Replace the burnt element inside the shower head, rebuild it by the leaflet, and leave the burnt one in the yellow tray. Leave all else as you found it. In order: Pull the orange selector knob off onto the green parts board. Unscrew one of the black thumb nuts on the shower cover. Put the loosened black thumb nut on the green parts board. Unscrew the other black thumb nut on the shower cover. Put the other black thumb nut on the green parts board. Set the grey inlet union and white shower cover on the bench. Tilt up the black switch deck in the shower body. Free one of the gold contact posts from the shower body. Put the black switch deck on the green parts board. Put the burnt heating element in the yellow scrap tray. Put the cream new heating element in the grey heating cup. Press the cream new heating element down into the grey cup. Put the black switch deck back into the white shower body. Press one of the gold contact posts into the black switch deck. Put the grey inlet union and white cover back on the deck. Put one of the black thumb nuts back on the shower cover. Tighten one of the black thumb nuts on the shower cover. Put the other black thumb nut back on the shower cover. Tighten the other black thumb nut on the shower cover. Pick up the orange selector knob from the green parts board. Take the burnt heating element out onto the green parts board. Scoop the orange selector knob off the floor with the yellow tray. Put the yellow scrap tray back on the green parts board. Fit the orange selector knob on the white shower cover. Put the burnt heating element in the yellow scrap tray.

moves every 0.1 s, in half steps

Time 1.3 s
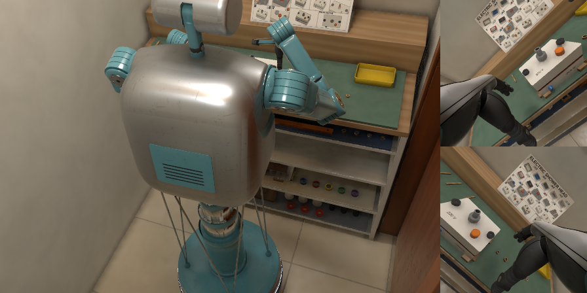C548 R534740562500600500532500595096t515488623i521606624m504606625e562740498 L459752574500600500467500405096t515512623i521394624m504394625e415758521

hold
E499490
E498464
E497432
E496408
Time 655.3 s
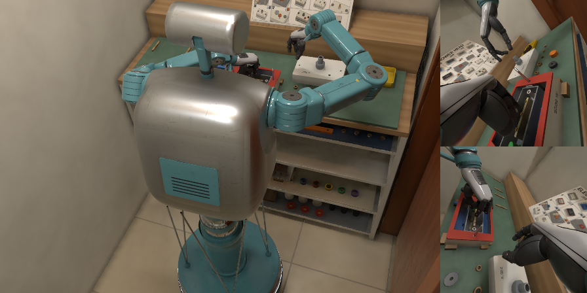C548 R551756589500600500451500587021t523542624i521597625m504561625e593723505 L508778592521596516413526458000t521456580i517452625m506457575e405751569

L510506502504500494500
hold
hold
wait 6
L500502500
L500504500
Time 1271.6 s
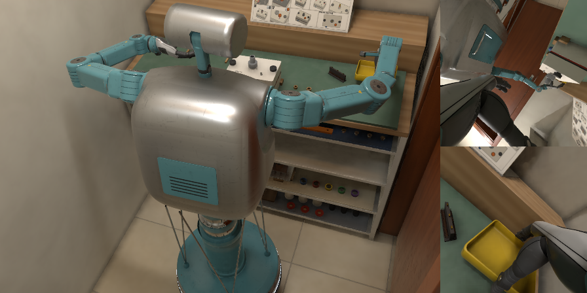C548 R630781585495600501536500593096t515488623i521605625m504601626e594730497 L451735599591479534463488592096t515522618i521384618m504383620e355725550

hold
hold
hold
R501506502
R501512506
R500518509
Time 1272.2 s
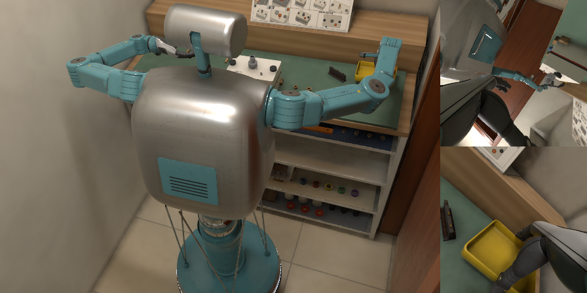C548 R630782586496600501536501593096t515488623i520605624m504601626e593731498 L451735599591479534463488592096t515522618i521384618m504383620e355725550

R503520510t500534505i499485504
R504522512
R504522512
R503518510499500498500
R504512507
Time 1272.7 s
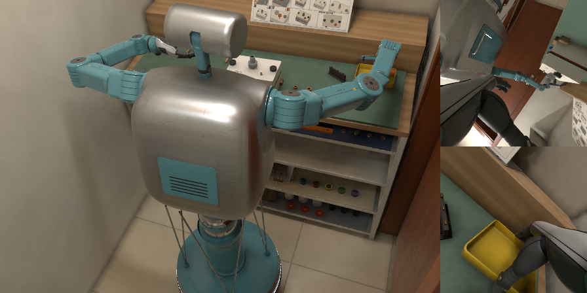C548 R631788589496600501536501593096t515488623i521605624m504601626e590732503 L451735599591479534463488592096t515522618i521384618m504383620e355725550

hold
R501502502
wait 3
Rt499535505i500485504
R499502498
R499506498
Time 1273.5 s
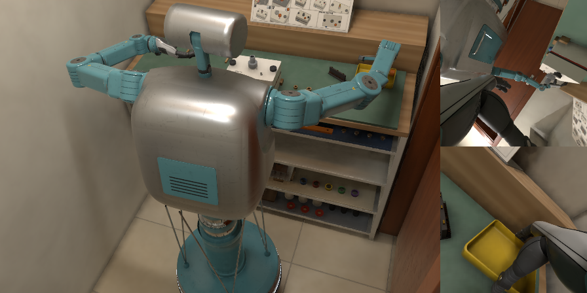C548 R631788589496600501536500593096t514489623i521605624m504602625e589732504 L451735599591479534463488592096t515522618i521384618m504383620e355725550

R499508498
R500500500500500500500
hold
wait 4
R497500499
R496502497t501534504m501485500
